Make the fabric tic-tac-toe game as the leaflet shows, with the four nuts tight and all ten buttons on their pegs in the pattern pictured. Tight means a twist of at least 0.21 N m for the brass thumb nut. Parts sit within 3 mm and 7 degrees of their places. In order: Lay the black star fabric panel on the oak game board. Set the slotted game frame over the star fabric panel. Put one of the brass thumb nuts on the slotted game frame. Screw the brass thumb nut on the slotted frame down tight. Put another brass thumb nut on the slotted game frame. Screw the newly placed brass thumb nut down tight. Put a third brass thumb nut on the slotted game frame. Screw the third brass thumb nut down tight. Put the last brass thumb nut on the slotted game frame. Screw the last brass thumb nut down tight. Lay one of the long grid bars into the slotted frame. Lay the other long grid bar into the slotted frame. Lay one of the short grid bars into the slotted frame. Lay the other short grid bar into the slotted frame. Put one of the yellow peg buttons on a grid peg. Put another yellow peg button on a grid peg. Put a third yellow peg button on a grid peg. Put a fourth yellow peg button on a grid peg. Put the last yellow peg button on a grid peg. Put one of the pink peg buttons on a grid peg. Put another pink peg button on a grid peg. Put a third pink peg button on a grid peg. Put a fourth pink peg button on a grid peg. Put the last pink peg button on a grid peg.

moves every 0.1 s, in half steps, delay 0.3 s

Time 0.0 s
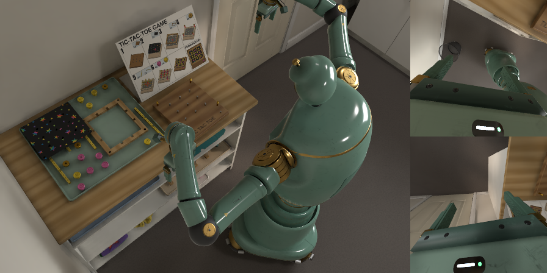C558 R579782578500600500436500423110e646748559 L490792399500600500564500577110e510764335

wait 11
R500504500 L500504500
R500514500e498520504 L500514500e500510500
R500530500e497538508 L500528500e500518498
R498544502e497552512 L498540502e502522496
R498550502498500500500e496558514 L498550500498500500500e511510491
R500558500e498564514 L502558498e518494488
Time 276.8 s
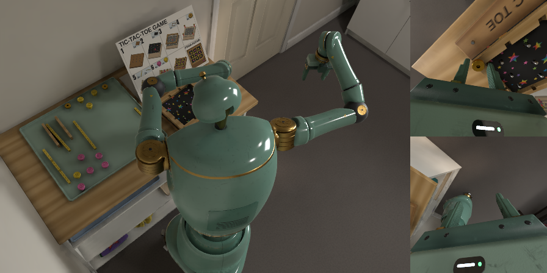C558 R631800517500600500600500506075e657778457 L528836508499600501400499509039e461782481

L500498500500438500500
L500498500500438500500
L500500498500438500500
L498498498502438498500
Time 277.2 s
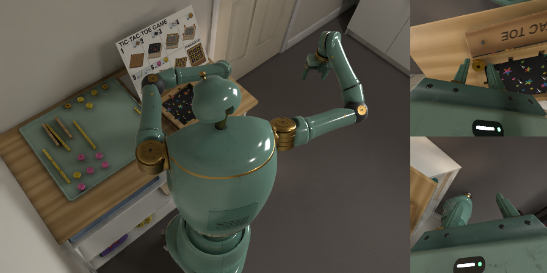C558 R631800517500600500600500506075e657778457 L529836508500600501407500463039e461777481

L498498498502436498500
L500498498500436498500
L502500498500438500500
L500500500500452500500
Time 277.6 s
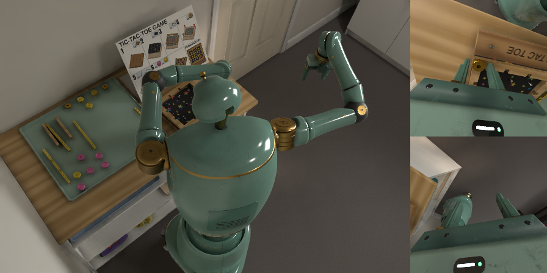C558 R632800517500600500600500506075e657778457 L529836508500600502433501426039e462773481

L500498500500476500500
L498498500
hold
hold
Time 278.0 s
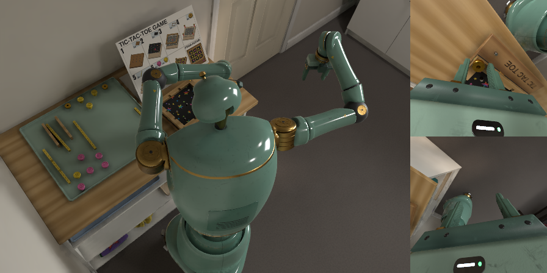C558 R632800517500600500600500506075e657778457 L529836508499600502470502405039e463768481

L498498500
hold
hold
hold
L500500498500500500496
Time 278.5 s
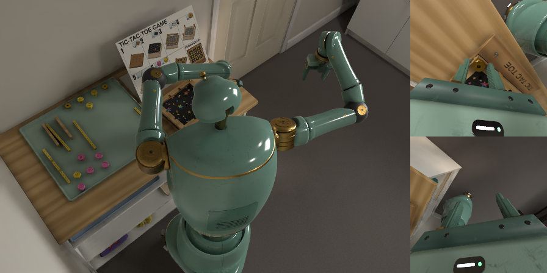C558 R632800517500600500600500506075e657778457 L528836508499600502473501404039e463768480

hold
L500500500500500500496
hold
L500498498500500500496
hold
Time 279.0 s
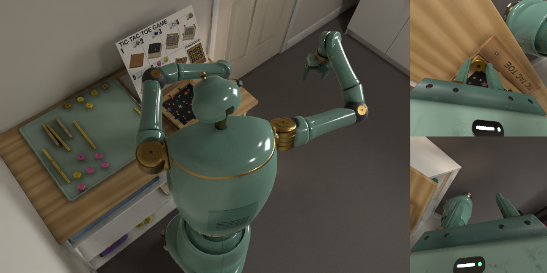C558 R631800517500600500600500506075e657778457 L528836508499600502473501404035e463768481

L500498498500500500496
hold
hold
hold
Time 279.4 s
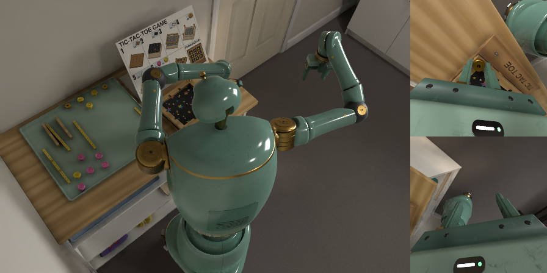C558 R631800517500600500600500506075e657778457 L528836508499600502473501404027e463768480

L500500500500500500496
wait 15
L500498500500506500500
L500498500500520500500
L500498500500528500500
L498498500500532500500
L498498500500532500500
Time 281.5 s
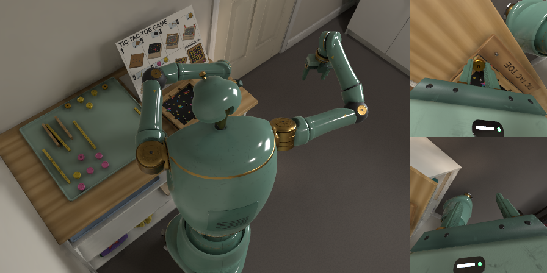C558 R631800517500600500600500506075e657778457 L528836508499600501471501404025e463768481

L500498498500532500500
L500498498500532500500
L500498498500532500500
L500498498500530500500
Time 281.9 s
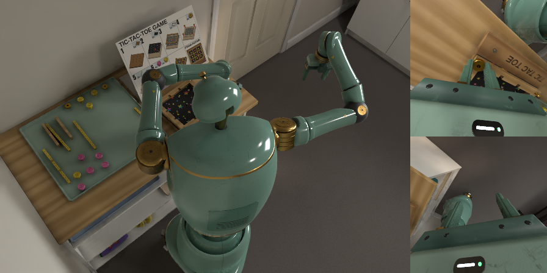C558 R632800517500600500600500506075e657778457 L528836508499600501451501413025e462771481

L498498498500530502500
L498498498500532502500
L500498498500532500500
L500500500500532500500
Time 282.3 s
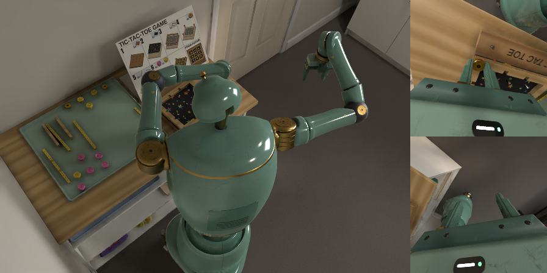C558 R632800517500600500600500506075e657778457 L529836508500600502432501426025e461773481

L500500498500532500500
L500500498500532502500
L500500498500532502500
L500500498500530500500
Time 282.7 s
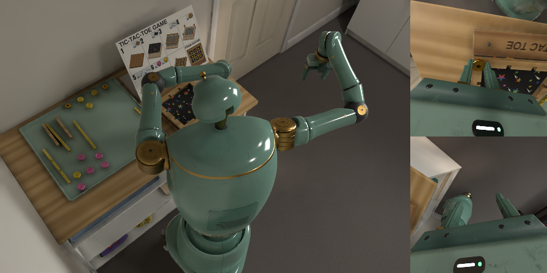C558 R631800517500600500600500506075e657778457 L529836508500600502417501444025e461776481

L500498498500530500500
L500498498500524500500
L498498498500512500500
hold
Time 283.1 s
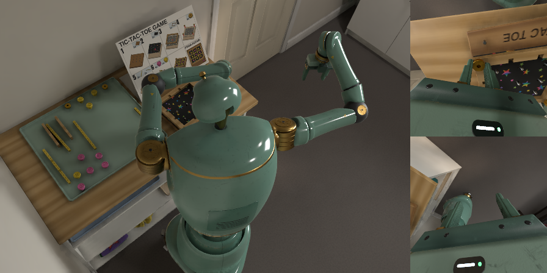C558 R631800517500600500600500506075e657778457 L529836508500600502406500465025e461778481

hold
hold
L500498498498516502500
L500498498498546502500
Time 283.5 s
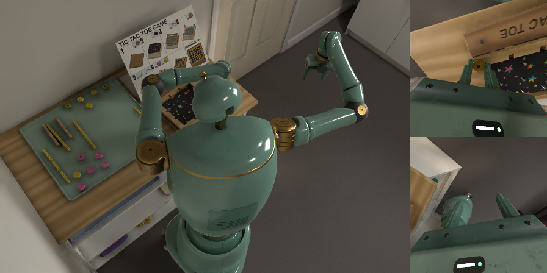C558 R632800517500600500600500506075e657778457 L529836508500600502403500475025e461779481

L500500498500568502500
L500500498500576500500
L500500498500576502500
L500498500500576502500
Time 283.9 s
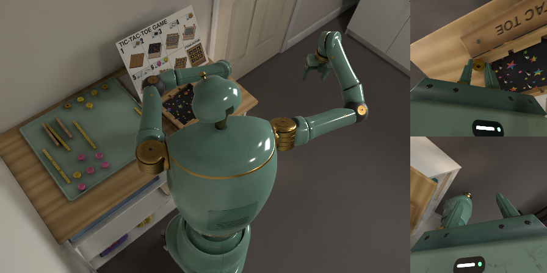C558 R632800517500600500600500506075e657778457 L529836508499600501400499497025e461781481

L500498500500576502500
L498498500500576502500
L498498498500576502500
L498498498500576502500
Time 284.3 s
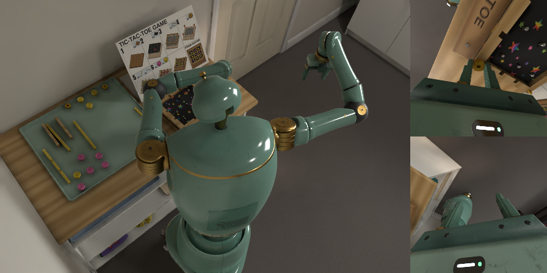C558 R632800517500600500600500506075e657778457 L529836508499600501414499550025e462786481

L500498498500576502500
L500498498500576502500
L498498498500576502500
L498498498500576502500
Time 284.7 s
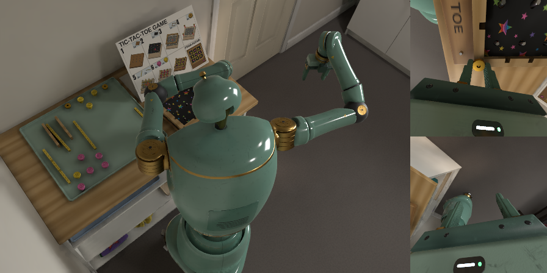C558 R632800517500600500600500506075e657778457 L529836508499600501454498589025e463791481

L498498498500576502500
L498498498500558500500
L500498500500530500500
hold
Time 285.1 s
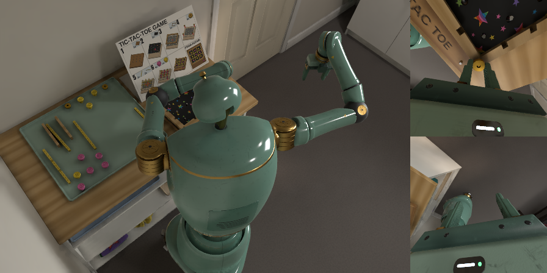C558 R632800517500600500600500506075e657778457 L529836508499600502507498600025e464796480

hold
hold
L500500500500500500514
hold
hold
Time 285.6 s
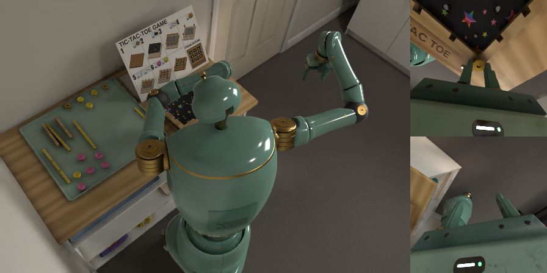C558 R631800517500600500600500506075e657778457 L529836508499600502528499596025e465798479

L500498498
hold
hold
hold
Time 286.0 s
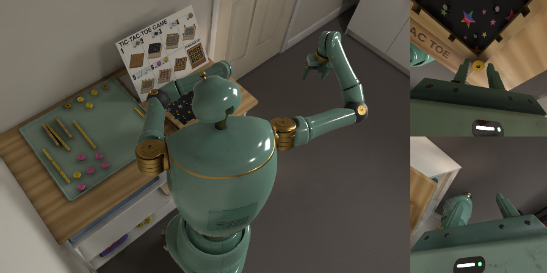C558 R631800517500600500600500506075e657778457 L529836508499600502528499596039e465799479

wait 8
L500500498500496500500
L500500498500474500500
L498498500500450500500
L498498500500438498500
L498498500502438498500
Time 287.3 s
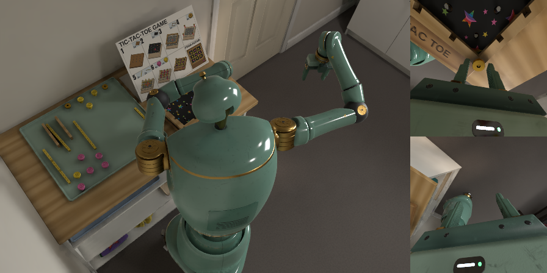C558 R631800517500600500600500506075e657778457 L529836508499600502525499597039e465798479

L498500498502438500500
L500498498500436500500
L500498498500436498500
L498498500500438498500
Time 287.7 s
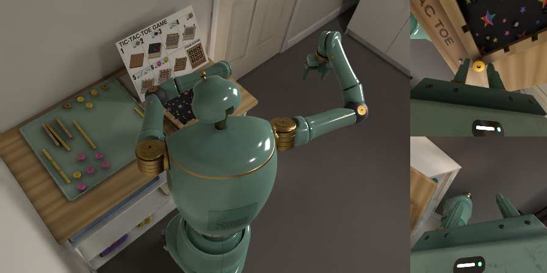C558 R631800517500600500600500506075e657778457 L529836508499600502481498598039e463794480

L498498500500438498500
L500498500500436498500
L500498498502436500500
L500500498500438500500
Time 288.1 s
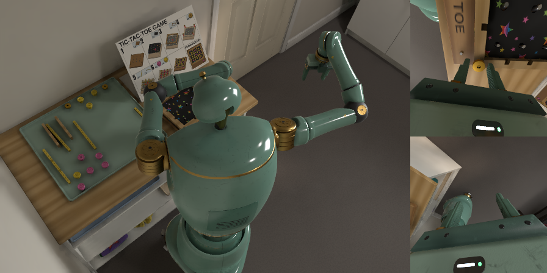C558 R631800517500600500600500506075e657778457 L529836508499600501439498579039e462790481

L500500498500438498500
L500498500500438498500
L500498500502438500500
L500498498500436500500
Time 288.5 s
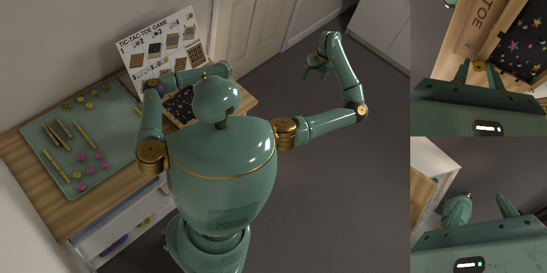C558 R632800517500600500600500506075e657778457 L529836508499600501410498543039e462785481

L500498498500436498500
L498498500500438498500
L498498500500438498500
L500500498500438500500
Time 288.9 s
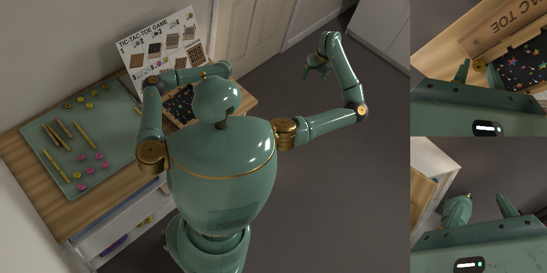C558 R632800517500600500600500506075e657778457 L529836508499600501400499498039e462780481

L500498498502438500500
L500498498500436500500
L500498500500436498500
L500500500500438498500
